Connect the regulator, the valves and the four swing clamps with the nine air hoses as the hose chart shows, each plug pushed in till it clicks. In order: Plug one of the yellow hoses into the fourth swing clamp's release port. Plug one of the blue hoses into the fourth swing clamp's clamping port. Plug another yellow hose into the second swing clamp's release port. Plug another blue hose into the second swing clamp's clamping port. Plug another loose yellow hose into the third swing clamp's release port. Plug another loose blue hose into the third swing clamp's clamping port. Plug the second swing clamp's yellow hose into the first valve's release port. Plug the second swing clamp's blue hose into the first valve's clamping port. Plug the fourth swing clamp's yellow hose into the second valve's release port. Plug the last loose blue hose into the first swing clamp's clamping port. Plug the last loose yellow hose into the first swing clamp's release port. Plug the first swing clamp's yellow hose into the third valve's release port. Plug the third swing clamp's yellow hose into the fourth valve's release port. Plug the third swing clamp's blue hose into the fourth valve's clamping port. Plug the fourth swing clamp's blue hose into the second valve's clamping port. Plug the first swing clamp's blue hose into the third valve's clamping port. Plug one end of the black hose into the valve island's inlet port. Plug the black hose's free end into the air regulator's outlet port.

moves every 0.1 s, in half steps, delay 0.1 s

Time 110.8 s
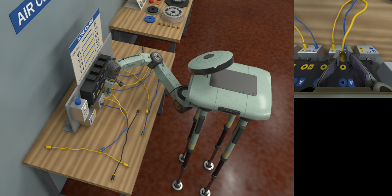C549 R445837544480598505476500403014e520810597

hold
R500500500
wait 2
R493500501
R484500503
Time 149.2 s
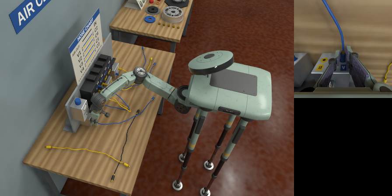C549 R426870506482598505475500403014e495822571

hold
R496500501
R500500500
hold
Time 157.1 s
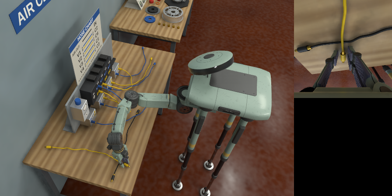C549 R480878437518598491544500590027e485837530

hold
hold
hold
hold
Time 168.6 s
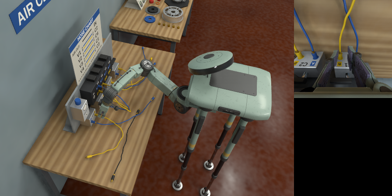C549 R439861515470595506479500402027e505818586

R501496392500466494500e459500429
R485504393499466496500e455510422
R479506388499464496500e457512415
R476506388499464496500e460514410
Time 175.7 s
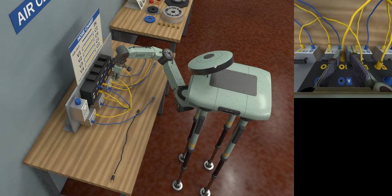C549 R455836577479598505477500403015e541813612

R491508505
R494504502500500500500
hold
hold
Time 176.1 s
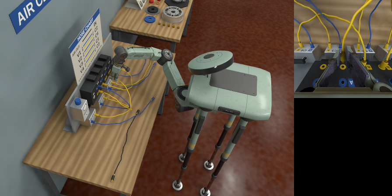C549 R453837578479598505477500403015e539815612

hold
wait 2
R493500501
R484500503
R480500504
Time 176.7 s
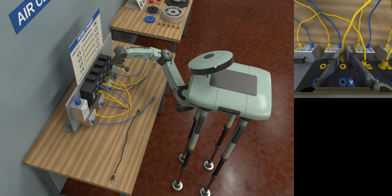C549 R452837578479598505477500403015e539815612

R483500505
R484498503
R486500502
R484500503
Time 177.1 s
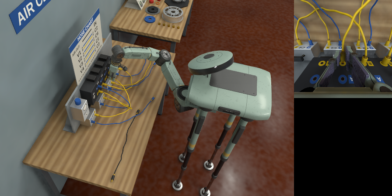C549 R449837579479598505477500403015e536815611

R486500505
R483500505
R480500504
R480500504
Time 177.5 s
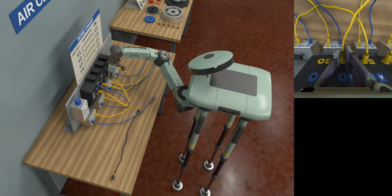C549 R446837580481598504477500403014e534815610

R478500506
hold
hold
R493502501e507494502
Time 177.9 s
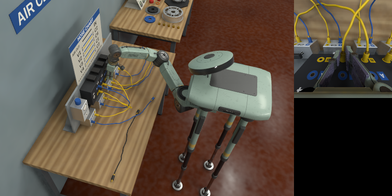C549 R445837580481598504477500403015e532815609

R500502500
R500500500501502504500
R500500500
hold
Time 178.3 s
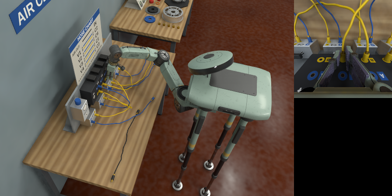C549 R445837580480598505476500403015e533814609

hold
R500500500500500500512
hold
hold
hold
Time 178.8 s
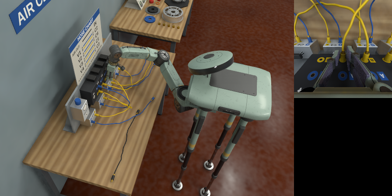C549 R445837580480598505476500403024e533814609

hold
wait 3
R510480499
R524458497
R551450503500502500500
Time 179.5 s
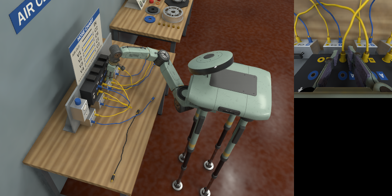C549 R446836580479598505476500403027e534814609

R574458512500506500500e557480519
R581478535500514500500e573490529
R577494554500524500500e575500530
R564510569499532498500e570510529
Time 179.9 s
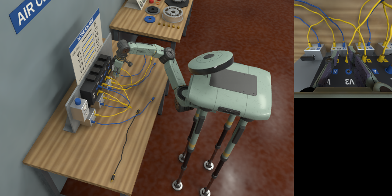C549 R460827583479598506471500404027e545810613

R553520576499536498500e564512524
R546526579499538498500e558514521
R545526581500538497500e557514516
R543526582500536497500e556508512
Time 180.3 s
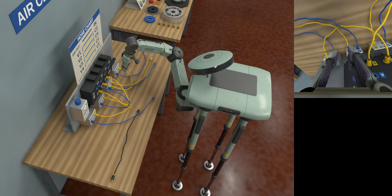C549 R472831598481598511448499415027e559813618

R545526581500536500500e566488503
R543524579500536500500e565484498
R545524581502538499500e554496501
R542524578500536500500e542506503
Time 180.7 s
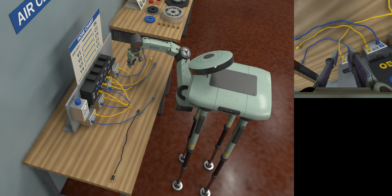C549 R482836616485598515427500432027e573812619

R542524578500536500500
R543526579500538500500
R543528579500538500500
R543532579502536499500e533510501
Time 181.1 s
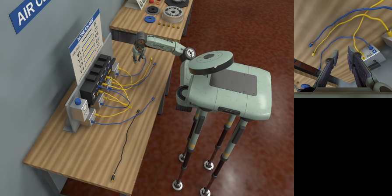C549 R491842632490598518411499455027e581814620

R542532575502536499500e527508500
R542534575502536499500e523512501
R539538572500536500500e518514503
R539540572500536500500e514516504
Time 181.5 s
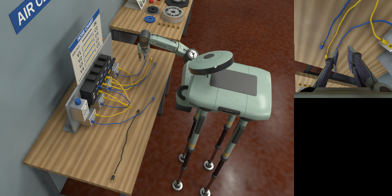C549 R501849649496598520402500481027e587817620

R541540573501536502500e514518504
R539542572501534502500e511518504
R541542573502532499500e507518505
R534536563502522499500e504518505
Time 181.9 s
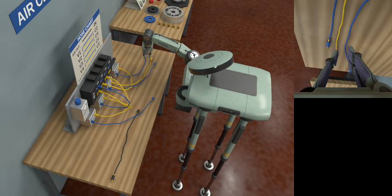C549 R509857663500598520400499504027e590821621

R528532553502514499500e501516504
R518522535
R510512520501502502500
R506506510
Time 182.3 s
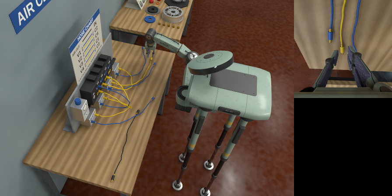C549 R516865676504598520402500520027e591825622

R502502506
hold
R500500500
hold
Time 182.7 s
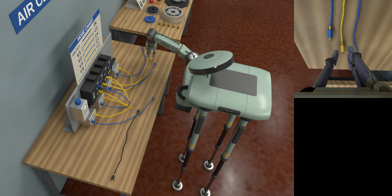C549 R517866678504598520402500520027e591825622

hold
R502520499500498500500
R502540496500494500500
R503548497500494500500
R502546499500496500500e510518502
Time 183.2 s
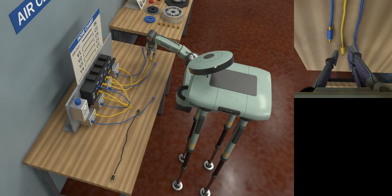C549 R517870678503598520402500518027e593828622

R500536500
R500524500
hold
R500504500
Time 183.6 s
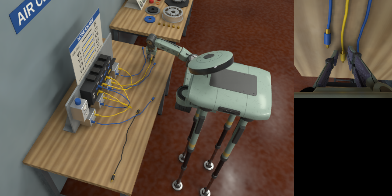C549 R517878678503598521401500516027e594831622

hold
hold
R500502500500500500473
hold
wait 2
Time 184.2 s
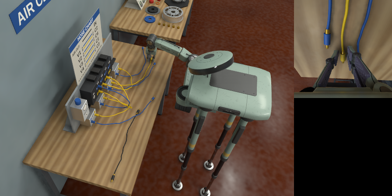C549 R517878678503598521401499516023e594832622

hold
hold
hold
hold
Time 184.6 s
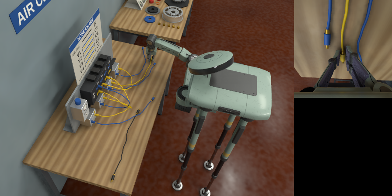C549 R517878678503598521401499516015e594832622

hold
hold
R498478494
R494454487500498500500
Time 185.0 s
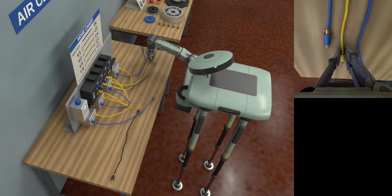C549 R517878678503598521401499516015e594832622

R486430475500490500500e492462494
R478424463500480497500e492458491
R469428450500470500500e489462494
R465442443500466500500
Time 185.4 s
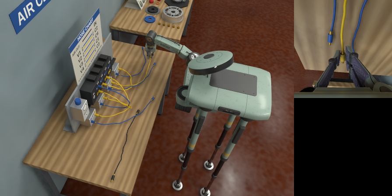C549 R515865673502598521400500509015e593825621

R466454440499464498500
R462460435499464498500
R460462431498464501500
R460462431498464501500e486482496
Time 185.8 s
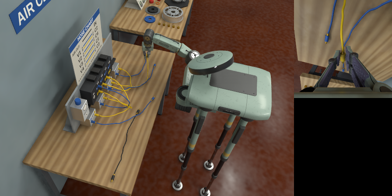C549 R507854659497598521402500482015e591820620

R460464431499464498500e480480496
R458466431499464498500e476482497
R458470431500462500500
R459472429498462501500
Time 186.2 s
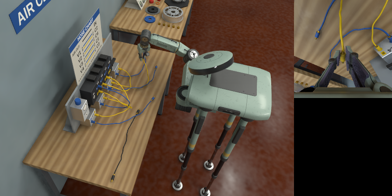C549 R498846644491598519410500456015e587817620

R459474427498464501500
R456476426499464498500e466488498
R458478428499464498500e462486496
R456478426500462500500e460490498
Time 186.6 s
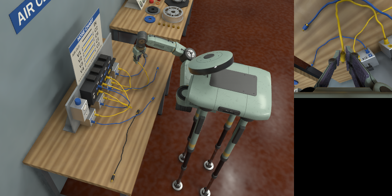C549 R488840629486598516426500433015e580815620

R458480428498464501500e458492497
R458478428498464501500e455490494
R458478428500464500500
R456480426500464500500
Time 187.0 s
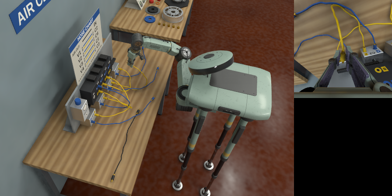C549 R479835613482598511447500415015e571812619

R448488429500464500500
R440500435498468501500e436498487
R440514457498480501500e444500488
R448522474500488500500e454506490
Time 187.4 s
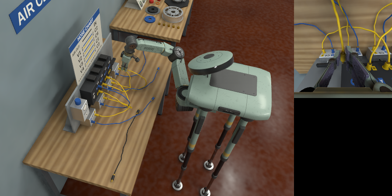C549 R467833598480598506471500404015e558812617

R461520489e469508495
R475516496e485506498
R489508499
R496504501
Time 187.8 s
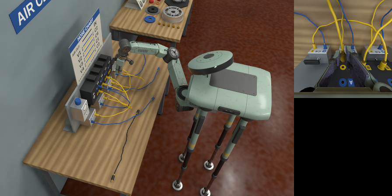C549 R459837595480598505476500403015e550812615

hold
hold
R500500500
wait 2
R491500502498500501500
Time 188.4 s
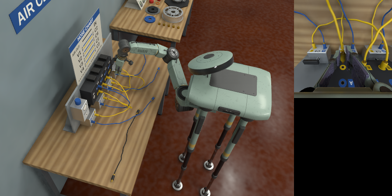C549 R458837595480598505476500403015e550813615

R483500505
R480500504
R481500503
R484500503
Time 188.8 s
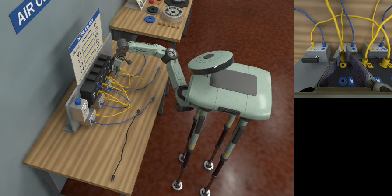C549 R454837596480598505476500403015e547813615

R487500503
R486500502
R484500503
R483500505
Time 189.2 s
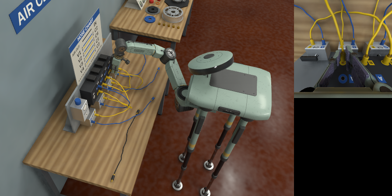C549 R452837596480598505476500403015e545813614

R480500504
R481500503
R480500504
hold
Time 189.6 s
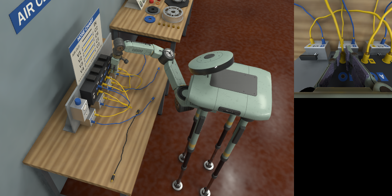C549 R449837597481598505476500403015e542813613

hold
hold
R494500500
R500500500
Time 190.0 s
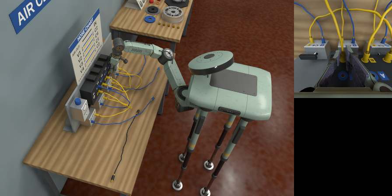C549 R449837597481598504476500403015e541813612

R502500499
hold
hold
R500500500500498500512
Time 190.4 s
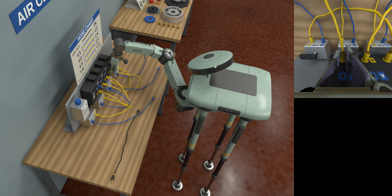C549 R449837597480598505476500403015e542813613

hold
hold
hold
hold
